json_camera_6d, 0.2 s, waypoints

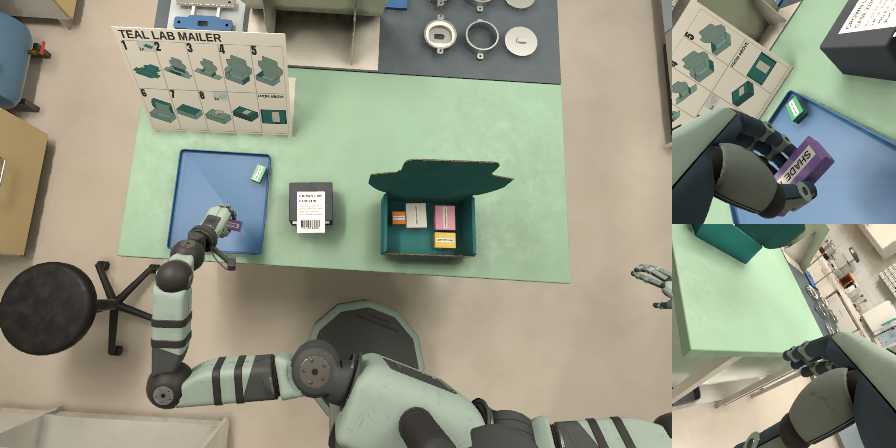R 781 163 968, -11 3 99, -55 -84 -3, 81, tips 12 -10 103, 18 88 105, 3 90 106, -11 90 102. L -278 -1 1009, 2 12 99, -25 96 -11, 24, tips 13 -19 105, 18 -55 105, 3 -56 105, -11 -55 102. Base. Camera 1964, 1 -18 -98
{"right": {"position": [0.781, 0.163, 0.968], "rotation": [-0.830, 0.546, -0.112, -0.546, -0.837, -0.034], "gripper": 0.081, "thumb": [0.012, -0.010, 0.103], "index": [0.018, 0.088, 0.105], "middle": [0.003, 0.090, 0.106], "ring": [-0.011, 0.090, 0.102]}, "left": {"position": [-0.278, -0.001, 1.009], "rotation": [0.969, 0.243, -0.048, -0.246, 0.963, -0.109], "gripper": 0.024, "thumb": [0.013, -0.019, 0.105], "index": [0.018, -0.055, 0.105], "middle": [0.003, -0.056, 0.105], "ring": [-0.011, -0.055, 0.102]}, "base": [0.000, 0.000, 0.000]}

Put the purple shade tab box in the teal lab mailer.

{"right": {"position": [0.781, 0.163, 0.968], "rotation": [-0.830, 0.546, -0.112, -0.546, -0.837, -0.034], "gripper": 0.081, "thumb": [0.012, -0.010, 0.103], "index": [0.018, 0.089, 0.104], "middle": [0.003, 0.090, 0.105], "ring": [-0.011, 0.090, 0.102]}, "left": {"position": [-0.213, 0.000, 1.001], "rotation": [0.884, 0.460, -0.080, -0.465, 0.884, -0.055], "gripper": 0.009, "thumb": [0.013, -0.032, 0.102], "index": [0.018, -0.049, 0.104], "middle": [0.003, -0.053, 0.104], "ring": [-0.011, -0.053, 0.102]}, "base": [0.000, 0.000, 0.000]}
